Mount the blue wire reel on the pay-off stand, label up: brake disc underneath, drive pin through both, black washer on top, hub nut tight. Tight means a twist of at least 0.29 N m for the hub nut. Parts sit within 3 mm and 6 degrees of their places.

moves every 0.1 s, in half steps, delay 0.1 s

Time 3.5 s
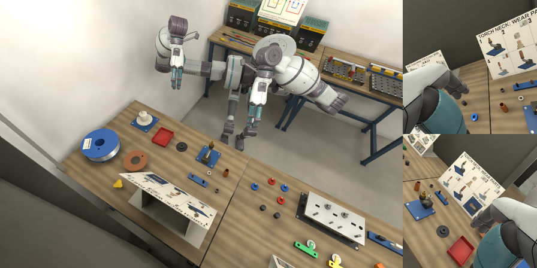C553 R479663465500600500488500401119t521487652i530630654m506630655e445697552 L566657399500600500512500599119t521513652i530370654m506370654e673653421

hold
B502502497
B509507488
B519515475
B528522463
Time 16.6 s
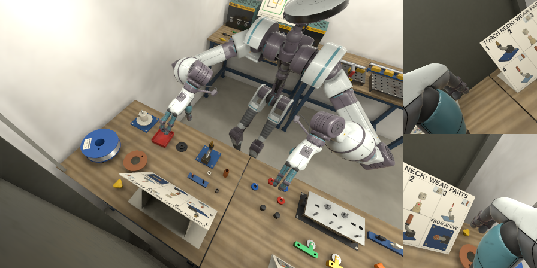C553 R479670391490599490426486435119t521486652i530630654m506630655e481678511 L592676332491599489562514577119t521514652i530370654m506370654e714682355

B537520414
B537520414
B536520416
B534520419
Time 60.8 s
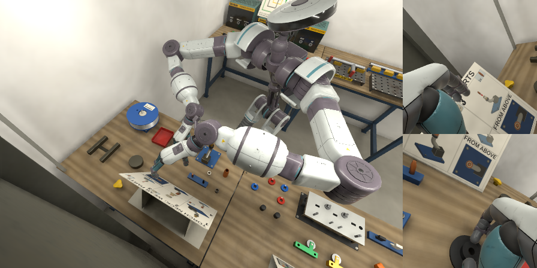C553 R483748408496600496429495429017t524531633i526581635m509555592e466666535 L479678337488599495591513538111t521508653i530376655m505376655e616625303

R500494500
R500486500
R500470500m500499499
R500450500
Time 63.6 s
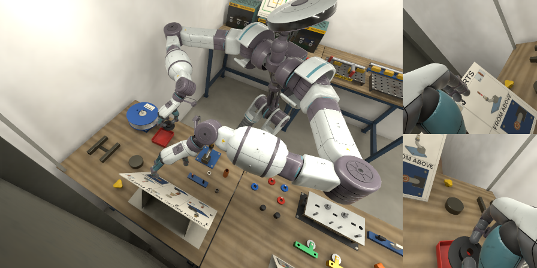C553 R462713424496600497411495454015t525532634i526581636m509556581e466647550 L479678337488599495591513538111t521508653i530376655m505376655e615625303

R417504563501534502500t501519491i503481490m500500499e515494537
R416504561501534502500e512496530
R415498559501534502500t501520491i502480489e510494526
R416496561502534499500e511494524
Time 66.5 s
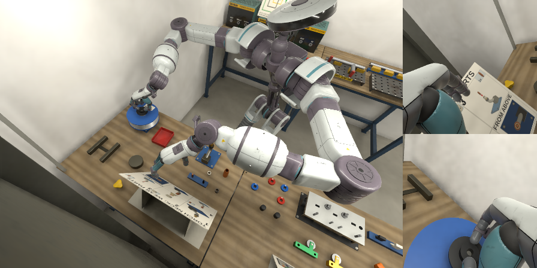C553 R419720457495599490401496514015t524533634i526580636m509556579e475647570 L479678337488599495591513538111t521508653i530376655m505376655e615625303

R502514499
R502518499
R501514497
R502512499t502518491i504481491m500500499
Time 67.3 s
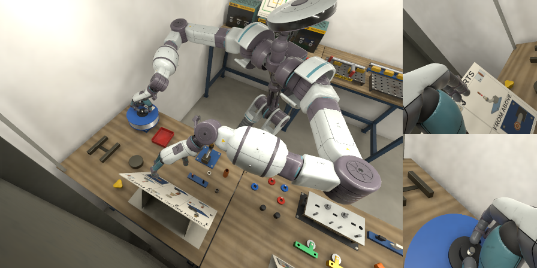C553 R419724457495599490401496514015t524533634i526581636m509556578e475648569 L479678337488599495591513538111t521508653i530376655m505376655e615625303

R500494500t500498500
R500484500t500498500i500501499
R501474502t500496500i500504499m500499502
R500460500t500494500i499508499m500499507
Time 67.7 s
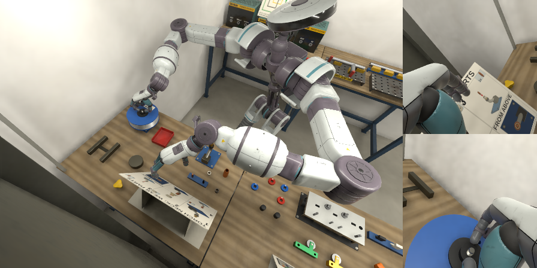C553 R419723456495599490401496513017t524531634i526582636m509556579e475648570 L479678337488599495591513538111t521508653i530376655m505376655e616625303

R498452501t500492501i499510499m500500507e499480503
R497452499t496491507i498510504m500500508e499478503
R498460501t497491511i497509509m500500507
R500478500t497495508m500499506
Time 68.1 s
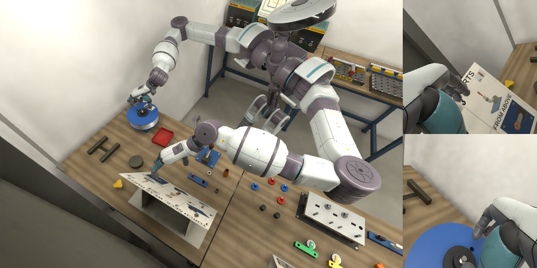C553 R419714457494599489401496514030t524523636i524592636m509555586e475644571 L479678337488599495591513538111t521508653i530376655m505376655e615625303

Rt501499502
Rt501500499
hold
hold
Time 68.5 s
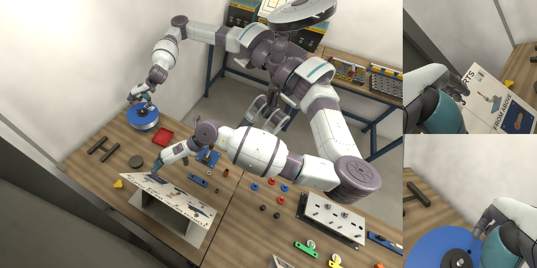C553 R419711457495599490401496514037t522518643i522598644m509554592e476644571 L479678337488599495591513538111t521508653i530376655m505376655e615625303

Rt500499501i500502501m500500501
Rt501495505i502509507m499502515
Rt503483509i504520510m498515539
Rt499474509i506526508m499551557
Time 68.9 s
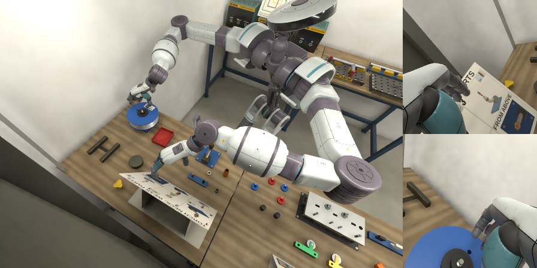C553 R419711457495599490401496514050t523512648i524608651m508555609e476644571 L479678337488599495591513538111t521508653i530376655m505376655e615625303

Rt496476504i508517503m501566547
Rt500486500i507507500m502555522
Rt500493498i505504499m502534503
Ri503507498m501515499
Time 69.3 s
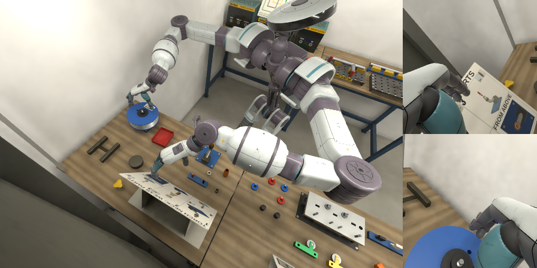C553 R419711457495599490401496514111t522489652i532622656m509619655e475644571 L479678337488599495591513538111t521508653i530376655m505376655e615625303

Rt499498500
R498500496t499508502i501499500m500496500
R495500469502494499500t500512502i500494501m500491500
R491498438502486499500t500514501i500491500m500488500
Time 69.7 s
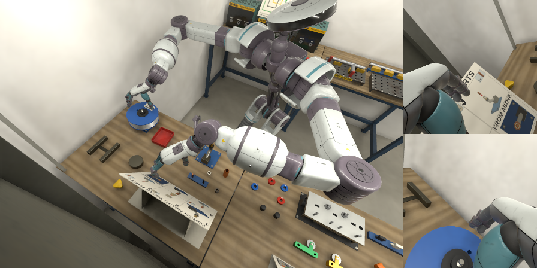C553 R418711456495599490401496513117t521490653i534627654m509627654e475644571 L479678337488599495591513538111t521508653i530376655m505376655e615625303

R488500408502478499500t500512500i500490500m500489500
R487500396502476499500t500510500i500490500m500489501e465504424
R486500390504474498500t500510500i500490500m500489500e463500416
R484496389503474501500t500511500i500489500m500488500e467500414
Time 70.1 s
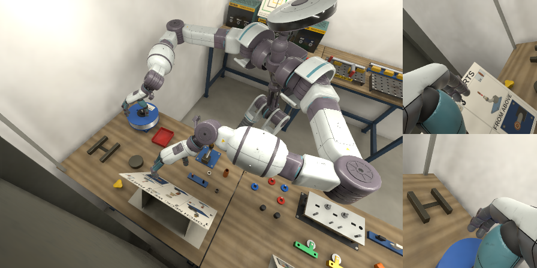C553 R416711435498600491400497496085t522507653i533613655m509611655e468645554 L478678337488599495591513538111t521508653i530376655m505376655e615625303

R483500387503474501500t500510500i500489500m500489500e470504411
R484500384502474499500t500503500i500490500m500495500e472504407
R486500383502472499500t500503500i500495500m500496500e477504407
R485502386503472501500t500498500i500501500m500499500e479504408
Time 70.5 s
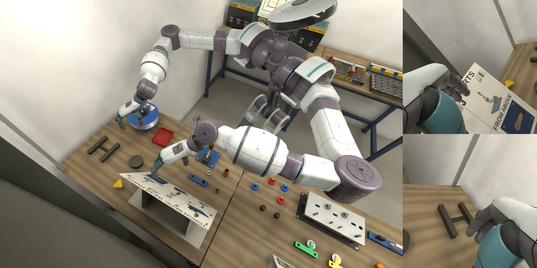C553 R413711415500600493402499480066t522514653i533602655m509601655e463645540 L479678337488599495591513538111t521508653i530376655m505376655e615625303

R484500389501472502500t500507500i500498500m500495500e484502408
R484502389501474502500t499500500i500498500m500499500e489504406
R483498387501474502500t500502500i500498500m500498500e492502402
R482500385501474502500i500499500m500501500e497502398
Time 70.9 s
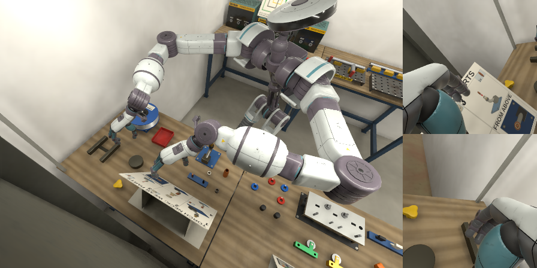C553 R410711391501600496408499461061t521517653i533600655m509598655e460646520 L478678337488599495591513538111t521508653i530376655m505376655e615625303

R482504385501474502500m500501500e500504396
R481500383502474504500e508502393
R483504387502472504500e512506389
R484510389502474504500e518510388
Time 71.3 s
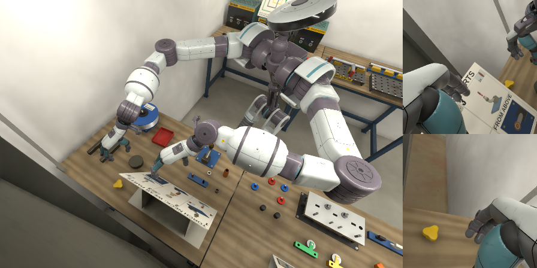C553 R407711368501600498417500445062t521517653i533599655m509599655e460646498 L479678337488599495591513538111t521508653i530376655m505376655e615625303

R484524395501476502500e525518387
R488544402501478502500e533528390
R489566428499482503500e532538412
R492574453500488504500
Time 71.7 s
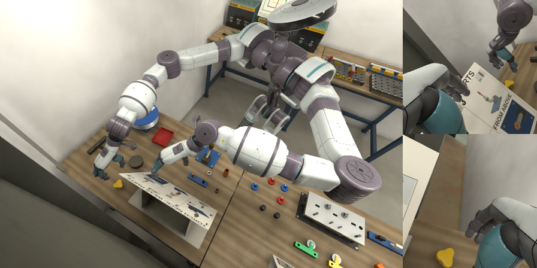C553 R405717347501600500428501431062t521517653i533599655m509599655e465649474 L479678337488599495591513538111t521508653i530376655m505376655e615625303

R494572477
R496558486499498503500
R497534497
R498514501
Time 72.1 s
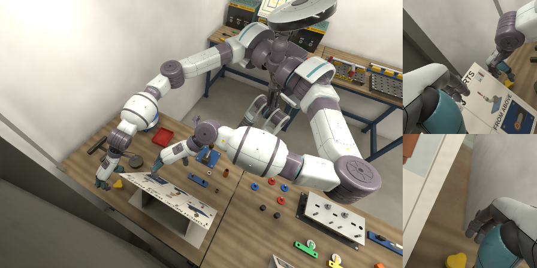C553 R404730342500600501430501428062t521517653i533599655m509599655e471657463 L479678337488599495591513538111t521508653i530376655m505376655e615625303

hold
hold
hold
hold
R503522501
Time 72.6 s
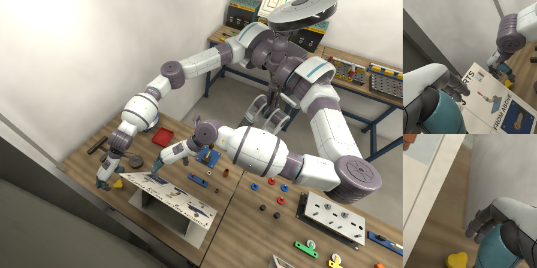C553 R404731342500600500430500428062t521517653i533599655m509599655e471658463 L479678337488599495591513538111t521508653i530376655m505376655e616625303

R504542505
R504552505
R501540502
R500528500
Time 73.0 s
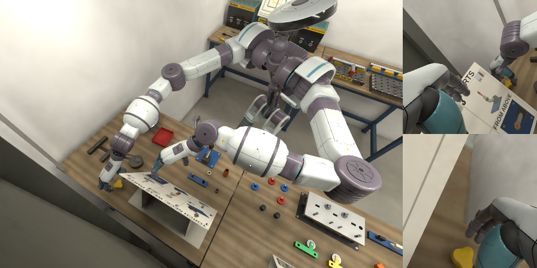C553 R404738343500600500430500428062t521517653i533599655m509599655e472661463 L479678337488599495591513538111t521508653i530376655m505376655e615625303

R500520500e504504494
R499508498
hold
hold
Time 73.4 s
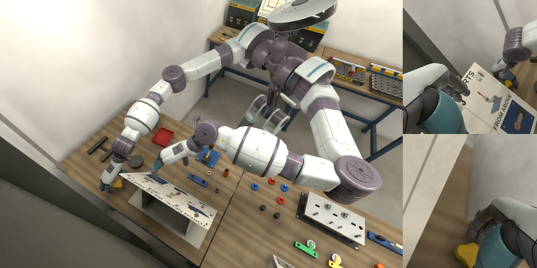C553 R404742343500600500430500428062t521517653i533599655m509599655e473663462 L479678337488599495591513538111t521508653i530376655m505376655e615625303

hold
Rt500503500i500496500m500496500
Rt500507500i500493500m500493500
Rt500510500i500490500m500490500
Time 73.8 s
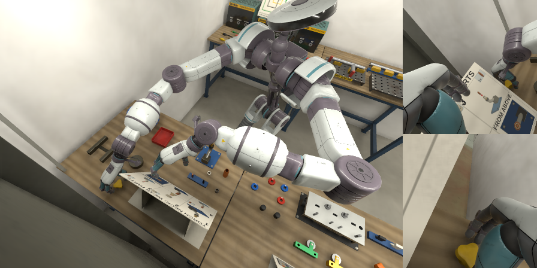C553 R404742343500600500430500428059t522518653i533598655m509597655e473663462 L479678337488599495591513538111t521508653i530376655m505376655e615625303

Rt500511500i500489500m500489500
Rt500511500i500489500m500489500
Rt500506500i500494500m500499500
Rt500502499i500499499m500499499
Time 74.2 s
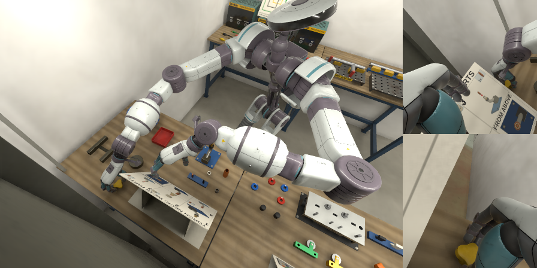C553 R404742343500600500430500428040t522526654i534586655m509587655e473663462 L479678337488599495591513538111t521508653i530376655m505376655e615625303

Rt500508498i500498499m500497498
Rt501513497i499495498m500493497
Rt501514497i499493499m500493498
Rt501514497i499492498m500491498
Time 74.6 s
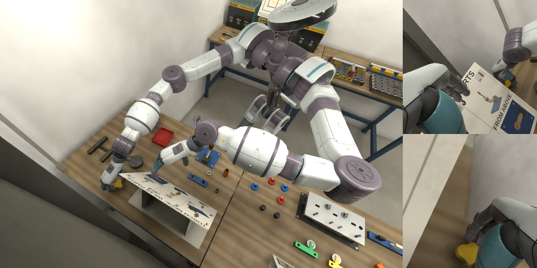C553 R404742343500600500430500428039t521528653i534587654m509588654e473663462 L479678337488599495591513538111t521508653i530376655m505376655e615625303

hold
R500492500
R500482500i499493499
R500466500
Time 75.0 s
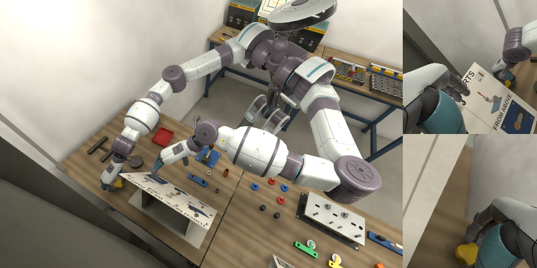C553 R404741343500600500430500428038t521527653i534586654m509587655e473663462 L479678337488599495591513538111t521508653i530376655m505376655e615625303

R503452501
R502434499
R502416499e483456517
R503404505e481448522
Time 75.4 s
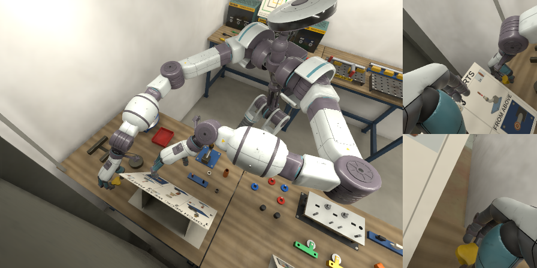C553 R404730343499600500430500428038t521527653i534586655m509587655e471659464 L479678337488599495591513538111t521508653i530376655m505376655e616625303

R502402514e479446532
R504418531499502498500
R506450555499504498500
R506480555501504497500
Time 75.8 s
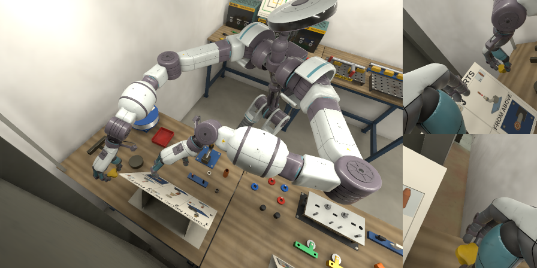C553 R405713347499600500430499429038t521527653i534586655m509587655e466648471 L479678337488599495591513538111t521508653i530376655m505376655e616625303

R502492532
Rt502515497
R501502497500500500500
hold
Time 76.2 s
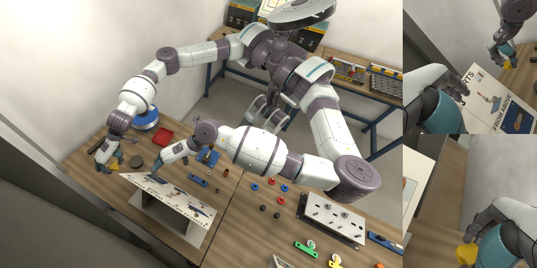C553 R406711353500600500429500430038t522527653i534586655m509587655e464647480 L479678337488599495591513538111t521508653i530376655m505376655e615625303

hold
hold
hold
hold
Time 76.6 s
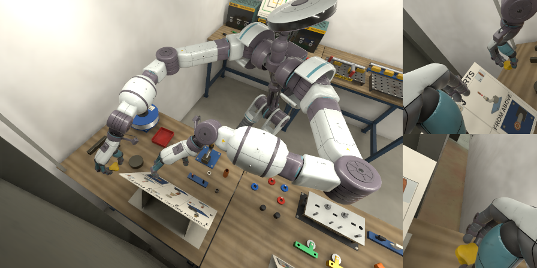C553 R406711353500600500429500430038t522527653i534586655m509587655e464647480 L479678337488599495591513538111t521508653i530376655m505376655e616625303

R498500501
hold
hold
hold
B496499495
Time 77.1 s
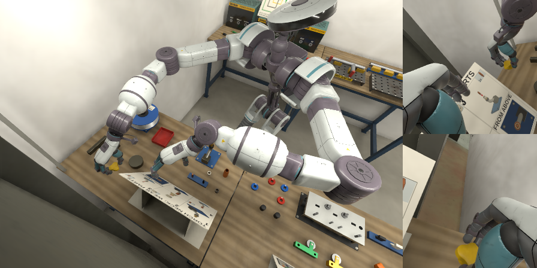C553 R405711353500600500429500430038t522527653i534586655m509587655e464647480 L479678337488599495591513538111t521508653i530376655m505376655e615625303

B486498481
B471496462
B459495446
B454494440
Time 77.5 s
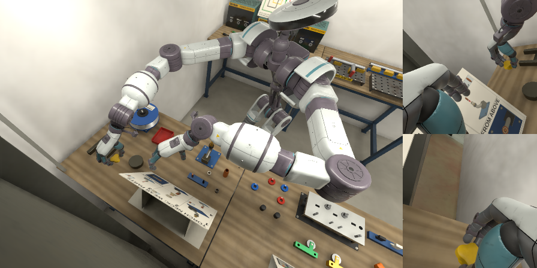C553 R403713371500600501424501435038t522527653i534586655m509587655e468647490 L474680350488599497594512532111t521508653i530376655m505376655e611625307

R507490510 B456494443
R504500498 B466495455
B481497475
hold
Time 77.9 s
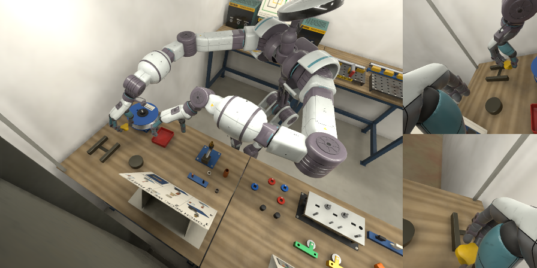C553 R405710417499600499415499447038t522527653i534586655m509587655e486647525 L473677386487599496598513518111t521508653i530376655m505376655e599625321

hold
hold
hold
hold
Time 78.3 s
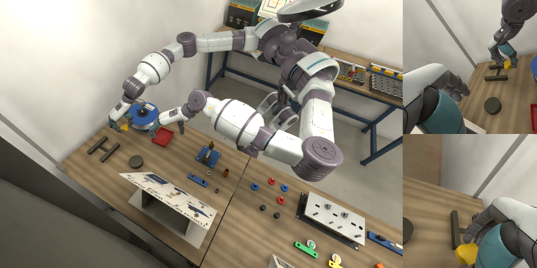C553 R403712415500600500415500447038t522527653i534586655m509587655e488648527 L471679383488599498598513518111t521508653i530376655m505376655e598625322

hold
hold
hold
hold
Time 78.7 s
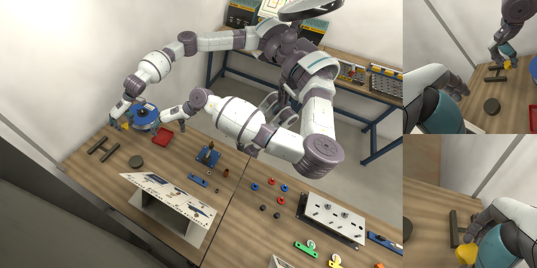C553 R404711416500600500415499447038t522527653i534586655m509587655e488647527 L472678385487599497598513518111t521508653i530376655m505376655e598625322

hold
R512484530500502500500
R524474557
R532474584500504500500 L501500502
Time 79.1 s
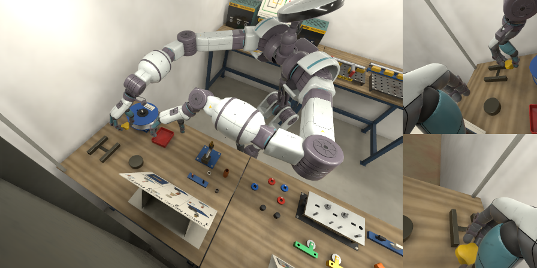C553 R405710419500600500415500448038t522527653i534586655m509587655e488647529 L472678384487599498598513518111t521508653i530376655m505376655e598625322

R541488593499504498500e507490611
R539498603499506498500e514492615
R537504604e518496611
R534504597501504497500e524498599
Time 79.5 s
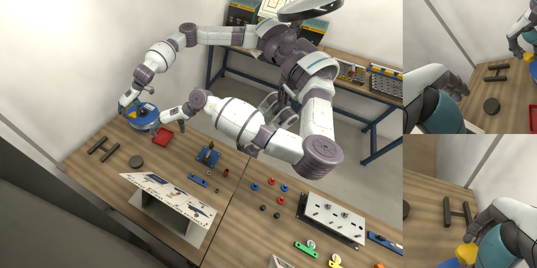C553 R413707441499600499413499451038t522527653i534586655m509587655e490645557 L472678385487599497598513518111t521508653i530376655m505376655e598625322

R533512586501504497500e523500584
R526516565
R517522547501502497500
R508516523
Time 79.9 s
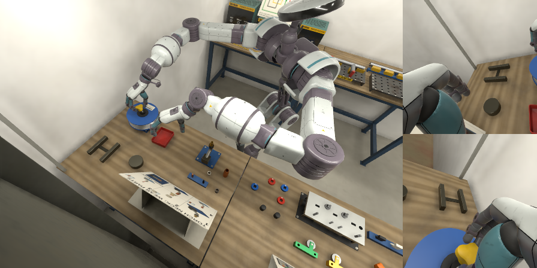C553 R418710454499600499412499452038t522527653i534586655m509587655e493645569 L472678385487599497598513518111t521508653i530376655m505376655e598625322

hold
R500500500500500500500
hold
hold
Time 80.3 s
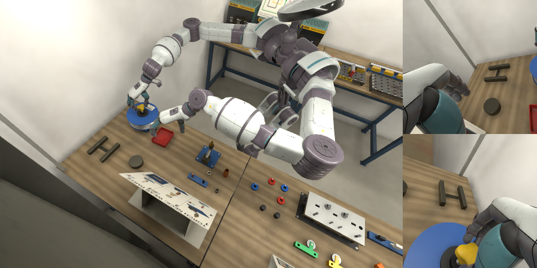C553 R419711456500600499412500453038t522527653i534586655m509587655e494646571 L472678385487599497598513518111t521508653i530376655m505376655e598625322

R500498500e497486497
Re494466496
Re493450494
Re494446492
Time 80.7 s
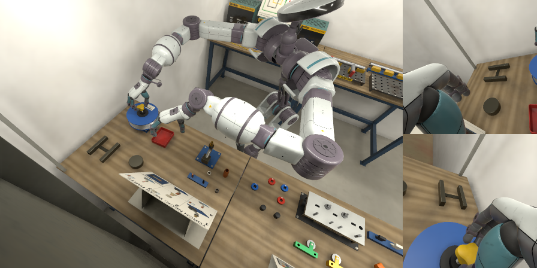C553 R419711456500600500412499453038t522527653i534586655m509587655e494643571 L472678385487599497598513518111t521508653i530376655m505376655e598625322

Re496444491
Re497444488
R500500500e496444486
Re497444484
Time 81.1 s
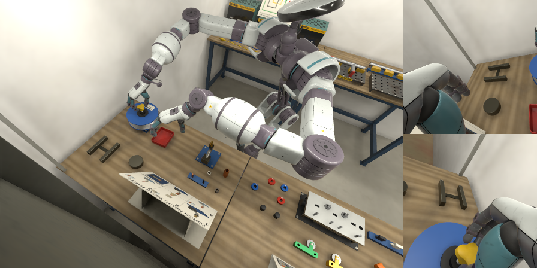C553 R419711456500600499412499453038t522527653i534586655m509587655e493632570 L472678385487599497598513518111t521508653i530376655m505376655e598625322

Re499446483
Re500456487
hold
hold
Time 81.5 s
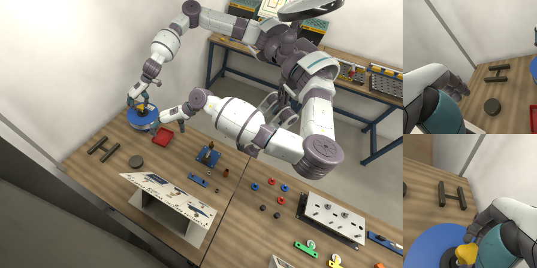C553 R419711456500600499412499453038t522527653i534586655m509587655e493621566 L472678385487599497598513518111t521508653i530376655m505376655e598625322

hold
hold
hold
R501504502
R501508502
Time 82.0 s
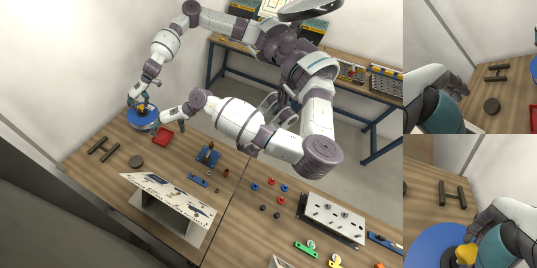C553 R419711456500600499412500453038t522527653i534586655m509587655e493621566 L472678385487599497598513518111t521508653i530376655m505376655e598625322

R501512502
R499512503
R499512503
R500512500
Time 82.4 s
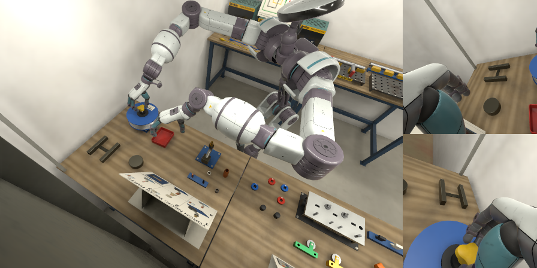C553 R419713456500600499412500453038t522527653i534586655m509587655e493622566 L472678385487599497598513518111t521508653i530376655m505376655e598625322

R500508500
R500508500500506500500
R499502503500536500500
R499502503500566500500
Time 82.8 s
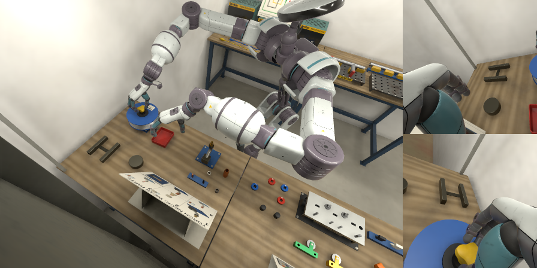C553 R419715456500600499411499454038t522528653i534586655m509587655e493623566 L472678385487599497598513518111t521508653i530376655m505376655e598625322

R498502501502590499500
R500502500502604499500e480506414
R498502501503616501500e479506393
R498502501503620501500e481512379
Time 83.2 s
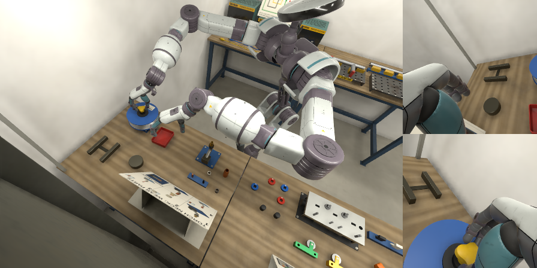C553 R419715456500600498400500509038t523527653i534586655m509586654e490625556 L472678385487599497598513518111t521508653i530376655m505376655e598625322

R498502501504620498500e485524372
R497500499504620498500e491532372
R498502501504620498500e498542371
R498502501504620498500e505548374
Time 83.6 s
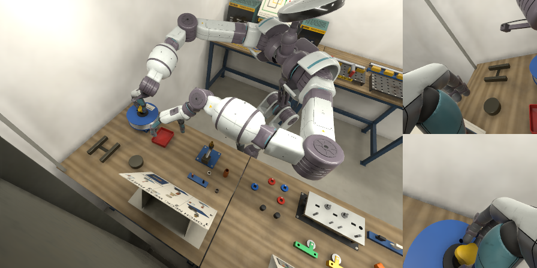C553 R419715456500600498439501580038t522526653i534585655m509585654e487629533 L472678385487599497598513518111t521508653i530376655m505376655e598625322

R500500500504604498500e510544394
R500502500504560498500
Rt504515497m500494498
hold
